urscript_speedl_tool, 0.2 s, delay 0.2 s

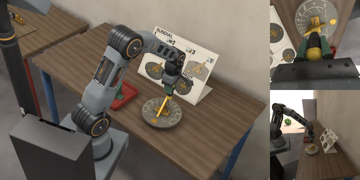R 196 928 1039, 0 100 0, -57 1 -82, 29. Base. Camera 1982, 2 67 74, 100 -3 0

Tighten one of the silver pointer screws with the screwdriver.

speedl(in_tool([0.005, -0.005, 0.000, 0.00, 0.02, 1.58]), a=5)
rq_move(255)
set_base([0.000, 0.000, 0.00])
